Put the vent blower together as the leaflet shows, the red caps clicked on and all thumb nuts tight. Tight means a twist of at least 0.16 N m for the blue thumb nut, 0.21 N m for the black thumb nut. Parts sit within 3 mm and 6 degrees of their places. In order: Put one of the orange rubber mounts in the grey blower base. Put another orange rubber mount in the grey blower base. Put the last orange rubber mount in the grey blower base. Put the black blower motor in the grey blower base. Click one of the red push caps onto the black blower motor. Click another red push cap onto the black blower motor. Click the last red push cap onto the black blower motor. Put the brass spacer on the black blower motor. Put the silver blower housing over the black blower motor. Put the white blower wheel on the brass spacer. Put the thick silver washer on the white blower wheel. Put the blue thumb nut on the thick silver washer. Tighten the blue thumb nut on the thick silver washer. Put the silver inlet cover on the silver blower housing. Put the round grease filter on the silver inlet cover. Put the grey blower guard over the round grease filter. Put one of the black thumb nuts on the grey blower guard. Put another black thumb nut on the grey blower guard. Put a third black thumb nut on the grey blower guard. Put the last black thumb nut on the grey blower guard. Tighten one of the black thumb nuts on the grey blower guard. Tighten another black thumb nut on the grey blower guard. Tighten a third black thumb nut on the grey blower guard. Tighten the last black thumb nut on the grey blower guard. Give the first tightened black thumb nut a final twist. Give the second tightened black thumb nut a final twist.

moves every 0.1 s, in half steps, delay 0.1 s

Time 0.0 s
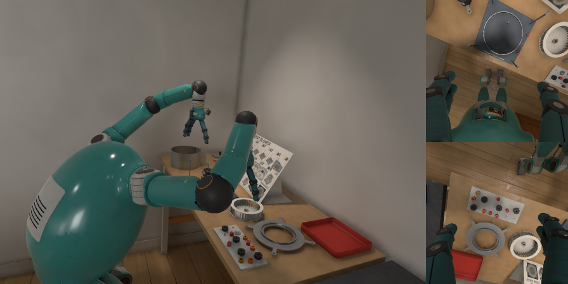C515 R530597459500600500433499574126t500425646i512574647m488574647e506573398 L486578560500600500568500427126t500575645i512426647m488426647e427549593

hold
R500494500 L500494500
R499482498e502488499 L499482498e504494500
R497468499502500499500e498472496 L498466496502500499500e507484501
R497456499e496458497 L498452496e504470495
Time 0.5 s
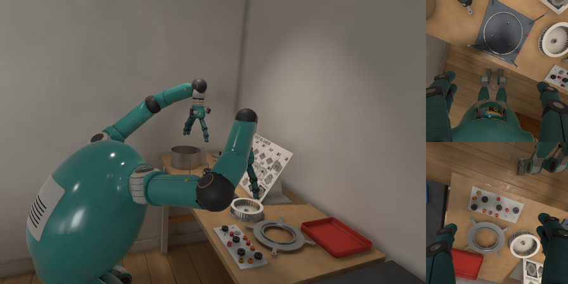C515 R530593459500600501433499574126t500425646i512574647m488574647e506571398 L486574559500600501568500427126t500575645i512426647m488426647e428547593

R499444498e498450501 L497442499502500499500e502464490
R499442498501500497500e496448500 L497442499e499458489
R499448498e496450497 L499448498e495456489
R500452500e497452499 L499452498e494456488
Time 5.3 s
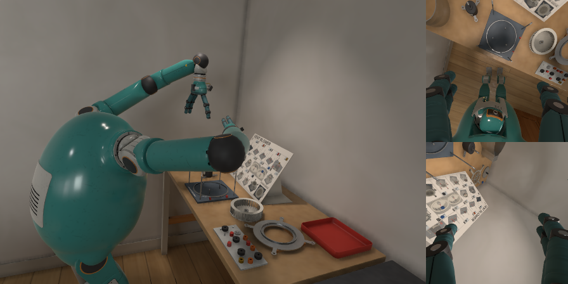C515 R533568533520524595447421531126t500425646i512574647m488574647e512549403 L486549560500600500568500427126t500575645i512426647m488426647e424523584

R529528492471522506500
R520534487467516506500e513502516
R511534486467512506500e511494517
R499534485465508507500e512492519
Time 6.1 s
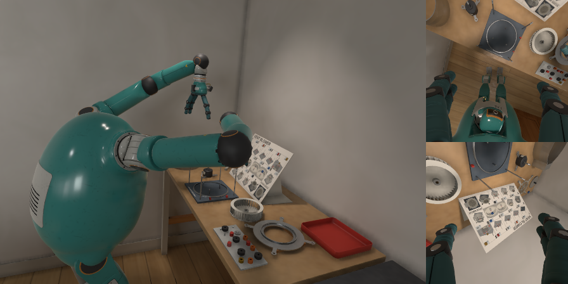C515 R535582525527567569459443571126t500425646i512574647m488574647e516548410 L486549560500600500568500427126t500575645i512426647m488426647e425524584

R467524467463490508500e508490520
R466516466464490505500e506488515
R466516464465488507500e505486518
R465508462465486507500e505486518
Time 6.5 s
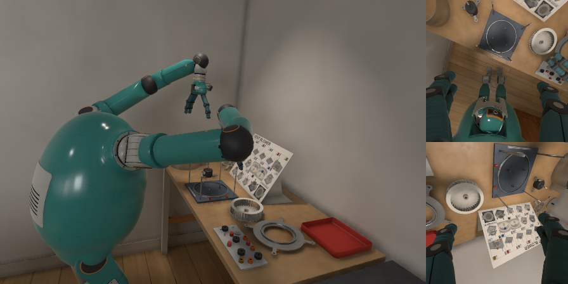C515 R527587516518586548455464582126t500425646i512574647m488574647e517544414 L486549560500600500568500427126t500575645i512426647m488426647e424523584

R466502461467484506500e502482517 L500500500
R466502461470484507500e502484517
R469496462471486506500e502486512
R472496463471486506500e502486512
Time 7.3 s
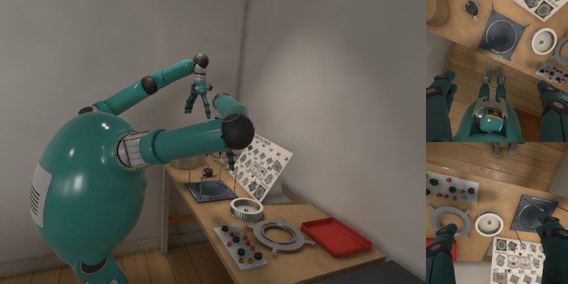C515 R514586500504599513439492579126t500425646i512574647m488574647e518538418 L486549560500600500568500427126t500575645i512426647m488426647e424523584

R484494477486490503500e499492507
R488492481488492502500e499492503
R492492484490494503500
R494496488492496502500
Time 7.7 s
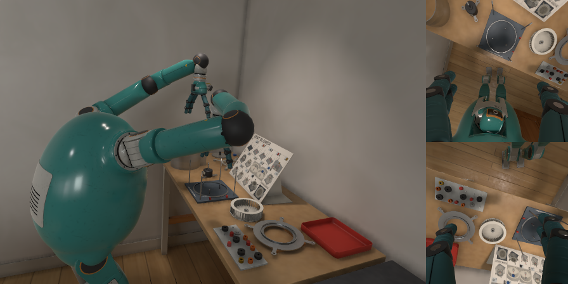C515 R511584495501600503434499575126t500425646i512574647m488574647e518536419 L486549560500600500568500427126t500575645i512426647m488426647e424524584

R495496494
R497498499498498501500
R500500500
hold
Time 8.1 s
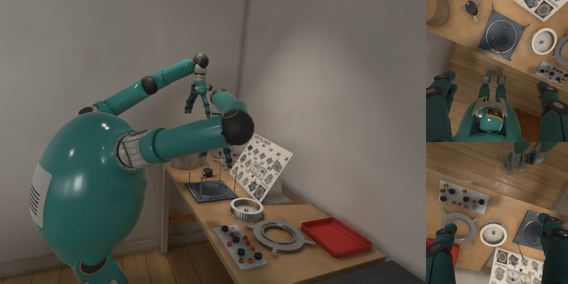C515 R510583493500600500432500574126t500425646i512574647m488574647e518536420 L486549560500600500568500427126t500575645i512426647m488426647e424524584

hold
R502502499t500501500i500499500m500499500 L498500501
R513516491t500509500i500491500m500491500 L486508512500494500500e484500517
R527532479t500512500i500488500m500488500 L470518525500488500500e463490533
R543552466t500511500i500489500m500489500 L451528541500484500500e434484550
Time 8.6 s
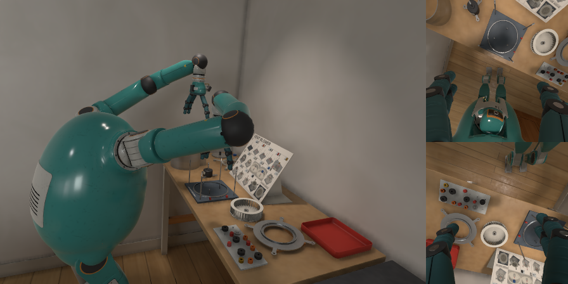C515 R513587491500600500432500574115t500433646i512565647m488565647e517537417 L483551562500600501571500430126t500575645i512426647m488426647e420523588

R558570455t500508499i500490499m500490499 L437538553498480501500e417482556
R566580450t500506500i500491500m500491500 L429542559498478501500e411494559
R572584447t500506500i500496500m500496500 L426542561500478500500
R573586445t500501500 L425544564500480500500
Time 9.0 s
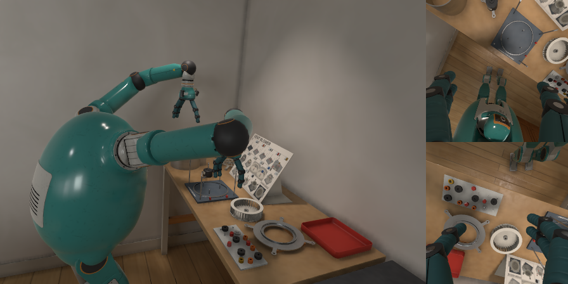C515 R525602482499600500432500574096t500442646i512555647m488555647e513540409 L470559573500600500580500441126t500575645i512426647m488426647e406521598

R569582446t500504501i500493500m500493500 L425542564498480501500
R559570454501502497500t500499500i500498500m500498500 L427542563499480503500
R549558464t500505500i500496500m500496500 L427544563501480502500
R535542473t500517499i500489500m500489500 L425544564500480500500e412522525
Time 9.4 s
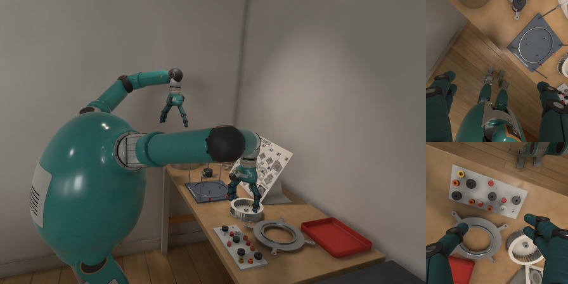C515 R539619471500600500433500574090t500444646i512551647m488551647e510543404 L454568587500600500589500454126t500575645i512426647m488426647e387526609

R524528481t500501500i500502500m500502500 L425544564500480500500e410520517
R513514491 L425542564500480500500
L427542563500480500500
Rt500497499 L427544563501480502500
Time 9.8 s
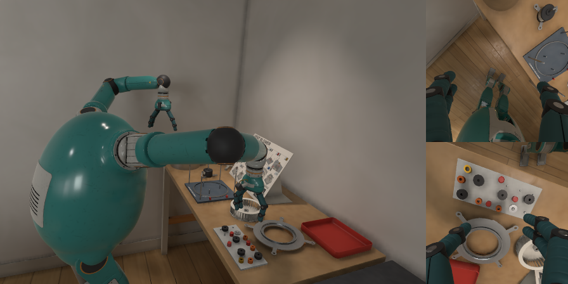C515 R543624467500600500433500574087t500447646i512551647m488551647e510544403 L437578601501600500595499468126t500575645i512426647m488426647e367532613

L427544563501480502500
L427544563500480500500
L425544564500480500500
R500500500 L427542563500480500500
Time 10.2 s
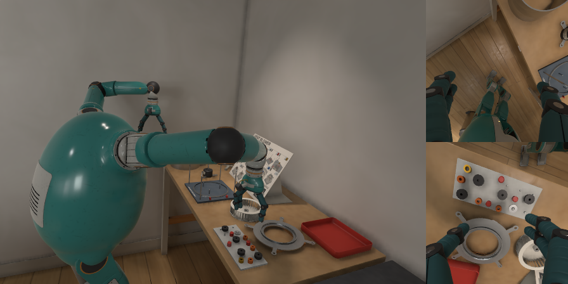C515 R543624467500600500433500574090t500446645i512553647m488553647e510544403 L418589616500600500599500485126t500575645i512426647m488426647e344539612

L429542559500480500500
L437538553501480502500
L449530544501482502500
L461522534500486500500
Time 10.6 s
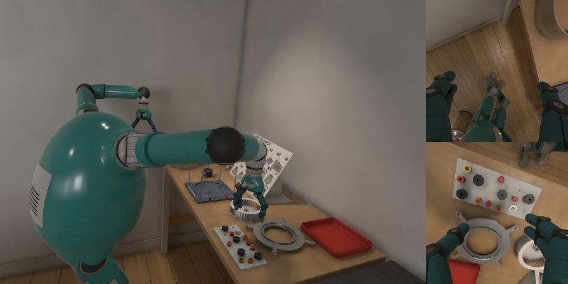C515 R543624467500600500433500574090t500446645i512553647m488553647e510544403 L406597627500600500600500498126t500575645i512426647m488426647e335541608

L473516523500490500500
L486508512
hold
hold
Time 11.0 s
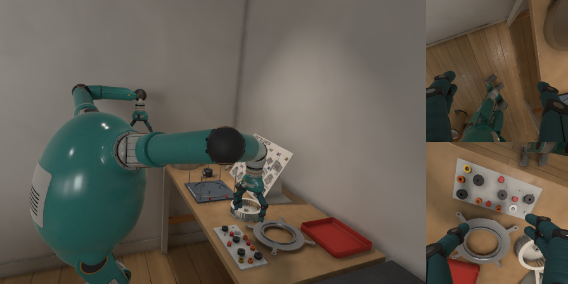C515 R543624467500600500433500574090t500446645i512553647m488553647e510544403 L401599631500600500600500504126t500575645i512426647m488426647e330542606

hold
B502502497
B507506490
B515513479
B523520468
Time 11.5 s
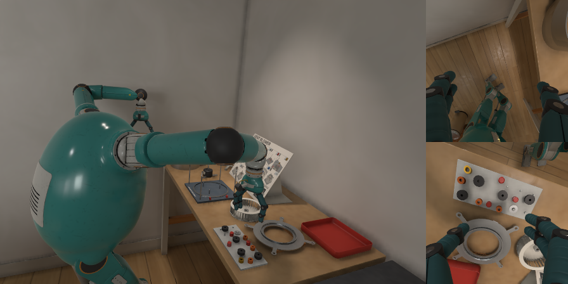C515 R543624466500600500434500575090t500446645i512553647m488553647e509544403 L402599632500600500600500503126t500575645i512426647m488426647e332542609

L502504508 B530525459
B535528452
B538530448
B539531446
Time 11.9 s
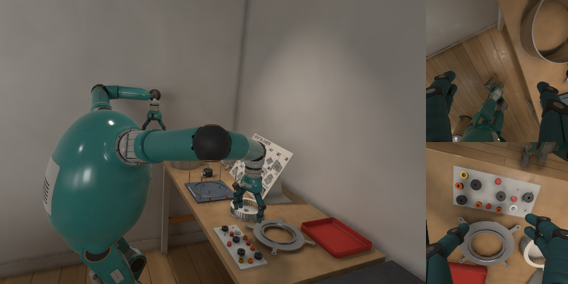C515 R542624466500600500445500583090t500446645i512553647m488553647e498544409 L426599650500600500599500489126t500575645i512426647m488426647e356542639

B538530448
B534528453
B529524459
B523519467
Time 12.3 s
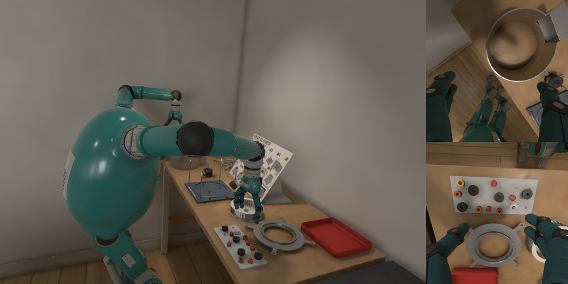C515 R541624466500600500458500591090t500446645i512553647m488553647e489544415 L454600665500600500596500474126t500575645i512426647m488426647e382542664

B516514477
B508507488
hold
hold
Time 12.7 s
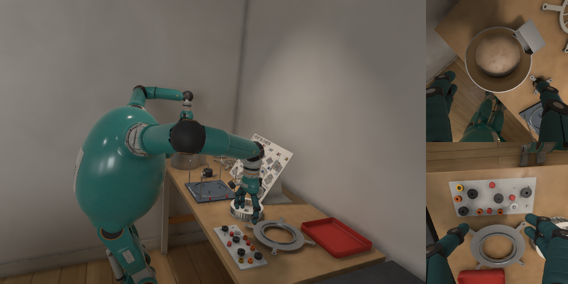C515 R540624465500600500464500593090t500446645i512553647m488553647e486544417 L466600669500600500595500468126t500575645i512426647m488426647e391542670

hold
hold
hold
hold
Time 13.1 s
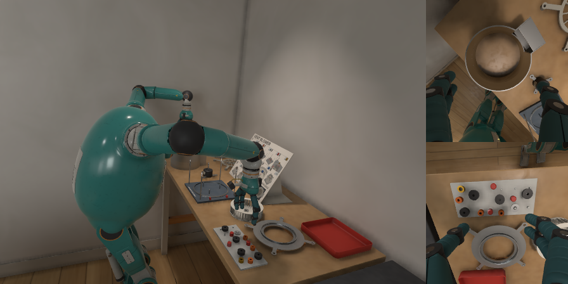C515 R540624464500600500464500593090t500446645i512553647m488553647e486544416 L465599668500600500595500468126t500575645i512426647m488426647e390542670

hold
hold
hold
R502500499500506500500t500502500
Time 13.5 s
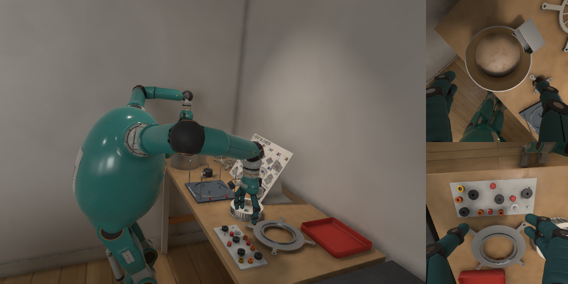C515 R540624465500600500464500593090t500446645i512553647m488553647e486544417 L465599668500600500595500468126t500575645i512426647m488426647e391542670

R504506494500532500500t500511500i500492500m500492500
R507512487501562502500t500513500i500489500m500489500
R511516481501576502500i500489500m500489500
R511518478501580502500i500489500m500489500
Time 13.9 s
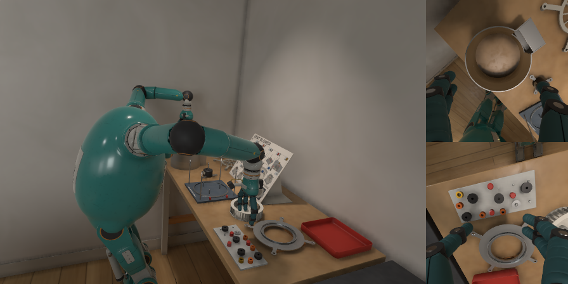C515 R541626463500600500495500600071t500456645i512545647m488545647e486545417 L465599669500600500595500468126t500575645i512426647m488426647e391542670

R513522477500580500500t500503500i500488500m500488500
R514526479500580500500t500504500i500488500m500488500
R512528480503580501500t500511500i500488500m500488500
R511532478503582501500t500512500i500487500m500487500
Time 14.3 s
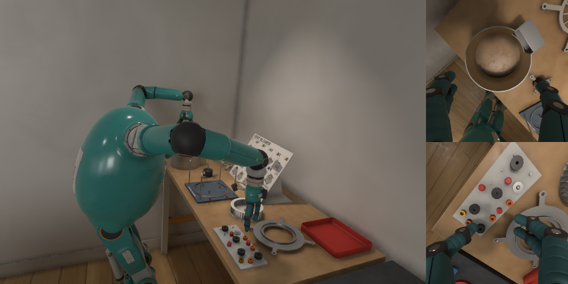C515 R544631458500600500553500585053t500461645i512532647m488532647e487546417 L465599669500600500595500468126t500575645i512426647m488426647e391542670

R511538478500580500500t500512500i500494500m500494500
R511544483500572500500t500511500i500494500m500494500
R508544489500550500500t500507498i500493498m500493498
R502536495500524500500t500502500i500497500m500497500
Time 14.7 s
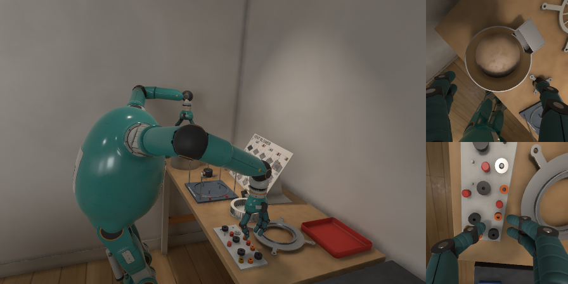C515 R546640454500600500590500543029t500476645i512522647m488522647e490548418 L465599669500600500595500468126t500575645i512426647m488426647e391542670

R499520498500510500500t500505499i500496499m500496499
Rt500513496i500491497m500491497
Rt500501500i500499500m500499500
Rt500496502i500504501m500504501
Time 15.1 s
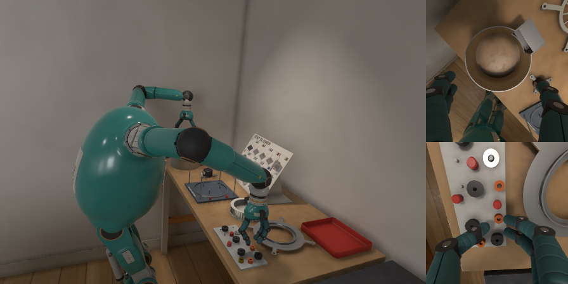C515 R546643453500600500593500537012t500485643i512514645m488514645e491549418 L465599669500600500595500468126t500575645i512426647m488426647e391542670

R501502502
R501516502
R501530502
R503534501
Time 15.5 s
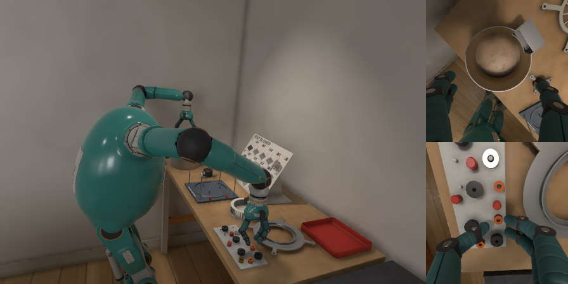C515 R546645454500600500593500537023t500479646i512519646m488519646e491550418 L465599669500600500595500468126t500575645i512426647m488426647e391542670

R500528500e513504507 Le500500500
R500516500
hold
hold
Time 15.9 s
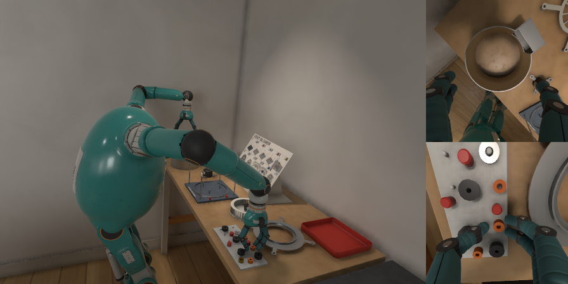C515 R546650454500600500593500537024t500479646i512520646m488520646e494551420 L465599669500600500595500468126t500575645i512426647m488426647e391542670

Rt500504500i500496500m500496500
Rt500505500
R500502500t500505500i500495500m500495500
Rt500505500i500495500m500495500
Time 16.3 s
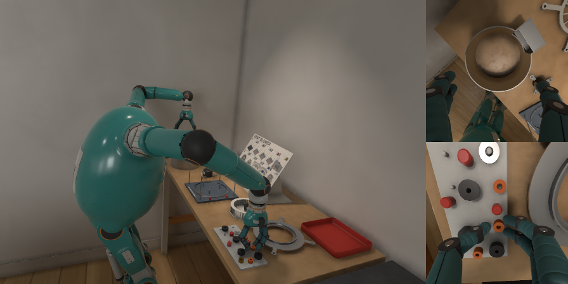C515 R546650454500600500593500537016t500483646i512516646m488516646e494551420 L465599669500600500595500468126t500575645i512426647m488426647e391542670

Rt500505500i500495500m500495500
Rt500505500i500495500m500495500
Rt500501500i500495500m500495500
Rt500503498i500499499m500499499
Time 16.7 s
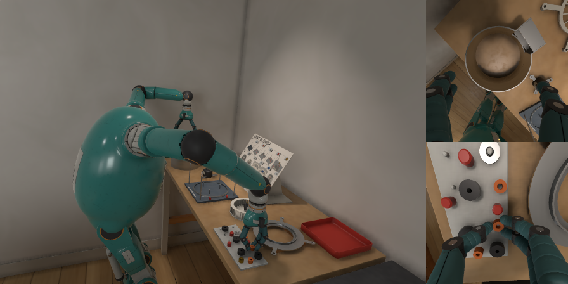C515 R546650454500600500593500537010t500485646i512512647m488512647e494551420 L465599669500600500595500468126t500575645i512426647m488426647e391542670

Rt500506497i500497498m500497498
Rt500510496i500495497m500495497
Rm500494498
hold
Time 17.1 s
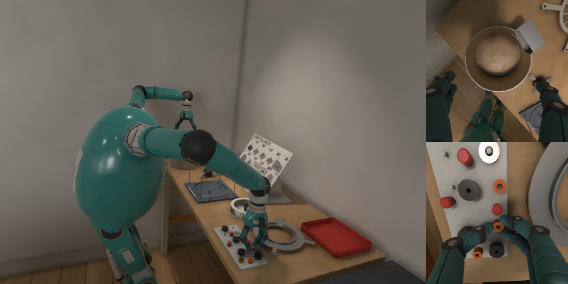C515 R546651454500600500593500537008t500487645i512512646m488512646e494551420 L465599669500600500595500468126t500575645i512426647m488426647e391542670

Ri500494498
hold
hold
R499484503
R498466510
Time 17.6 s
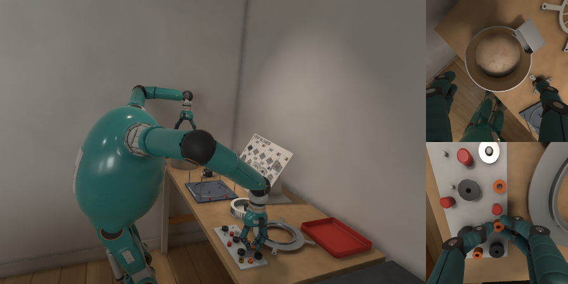C515 R546650454500600500593500537008t500487645i512512646m488512646e494551420 L465599669500600500595500468126t500575645i512426647m488426647e391542670

R494458532502496499500
R487458558500492500500
R483456585500490500500
R477456604500490500500
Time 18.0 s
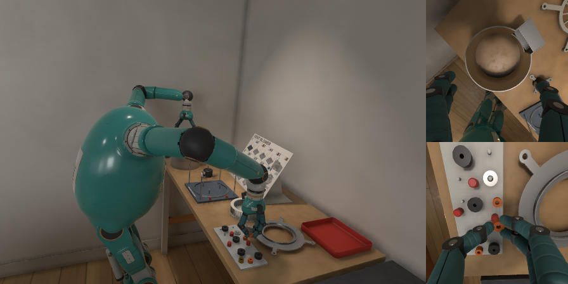C515 R544641463500600500591500541008t500487645i512512646m488512646e493549419 L465599668500600500595500468126t500575645i512426647m488426647e391542670

R475460612500490500500
R471464614501490502500e548500541
R467466616501490502500e552496549
R466468614500490500500
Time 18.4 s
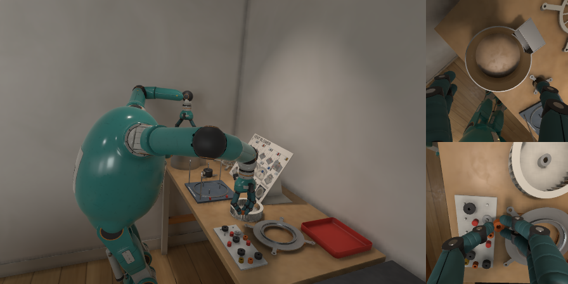C515 R539632488500600500588499547008t500487645i512512646m488512646e501549426 L465599668500600500595500468126t500575645i512426647m488426647e391542670

R464470613500490500500
R462474614501490502500
R458478616501490502500
R456480615501490502500e550496593
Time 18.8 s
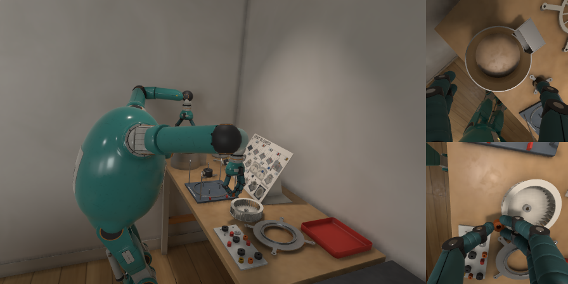C515 R530626517500600500584500555008t500487645i512512646m488512646e516550445 L465599668500600500595500468126t500575645i512426647m488426647e391542670

R455482613500490500500e544492599
R454484611502490499500e538496604
R451494611501490502500e532502610
R448494612501490502500
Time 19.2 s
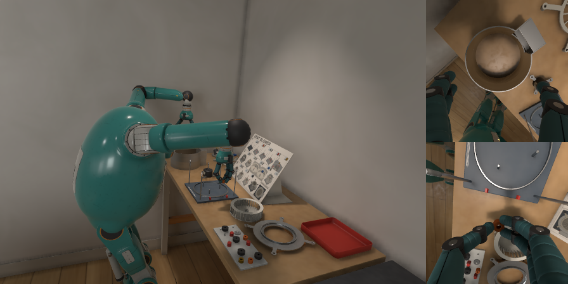C515 R519623542500600500579500561008t500487645i512512646m488512646e525549469 L465599668500600500595500468126t500575645i512426647m488426647e391542670

R447500611502490499500
R443514608502488499500
R445526603502488499500
R449538594503490501500e491524604
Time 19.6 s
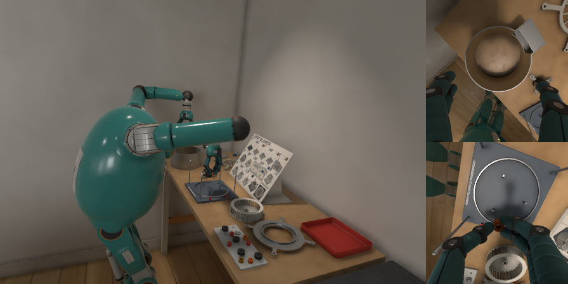C515 R509624563501600500574499567008t500487645i512512646m488512646e527550488 L465599669500600500595500468126t500575645i512426647m488426647e391542670

R461552569503492501500
R474560545502494499500
R487554523
R495540507
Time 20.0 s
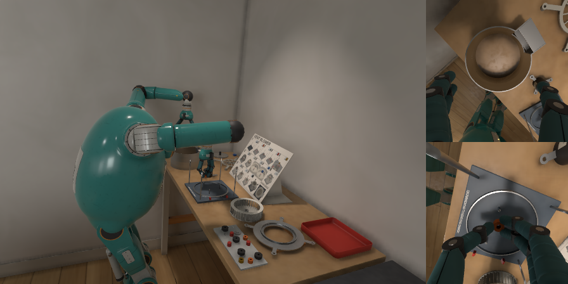C515 R501637577501600501570499571008t500487645i512512646m488512646e525559508 L465599669500600500595500468126t500575645i512426647m488426647e391542670

R498522501
hold
hold
R496510506
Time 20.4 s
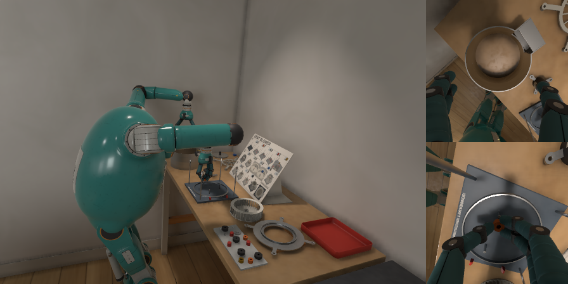C515 R501640577501600501570498571008t500487645i512512646m488512646e525561508 L465599669500600500595500468126t500575645i512426647m488426647e391542670

R493520513
R494520510
R499514503
R500516500
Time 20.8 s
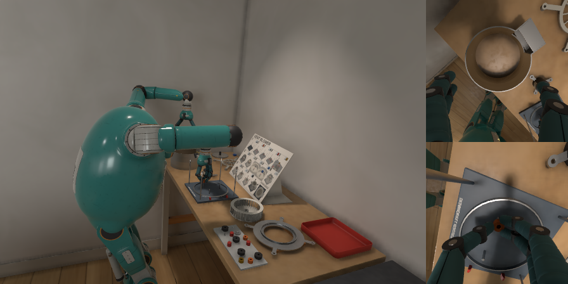C515 R500644579501600501570498571008t500487645i512512646m488512646e524563511 L465599669500600500595500468126t500575645i512426647m488426647e391542670

R500522500t500506498m500494497
R500526500
R500526500
R500516500
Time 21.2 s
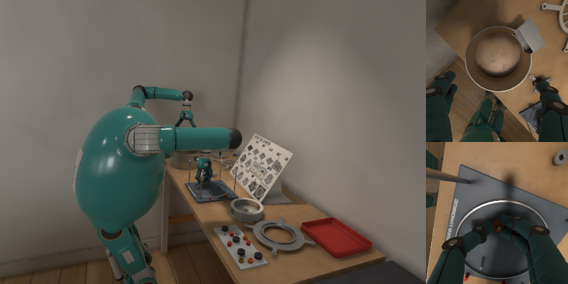C515 R500649579501600501570498571008t500487645i512512646m488511646e524567511 L465599669500600500595500468126t500575645i512426647m488426647e391542670

Rt500505498i500496498m500497499
hold
Ri500495498m500496499
Rt500504499i500496499m500496499
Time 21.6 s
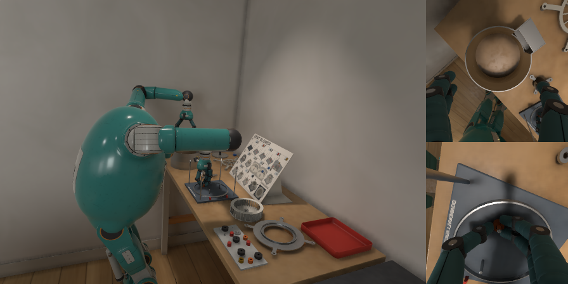C515 R500649579501600501570498571008t500487645i512512646m488512646e524567511 L465599668500600500595500468126t500575645i512426647m488426647e391542670

Rt500501500i500498500m500499500
Rt500499500i500501500m500501500
Rt500498500i500502500m500502500
Rt500496500i500503499m500503499
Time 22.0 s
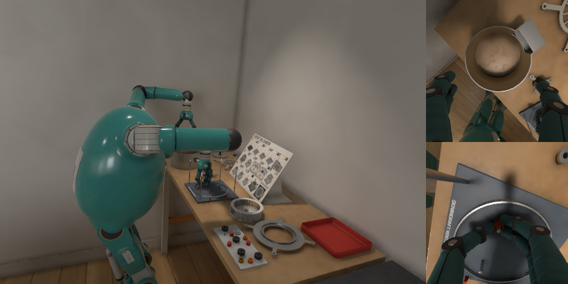C515 R500649579501600501570498571010t500486645i512514646m488513646e524567511 L465599669500600500595500468126t500575645i512426647m488426647e391542670

Rt500495500i500504499m500504499
Rt500493500i500506500m500506500
Rt500493501
R500498500t500493501m500503501
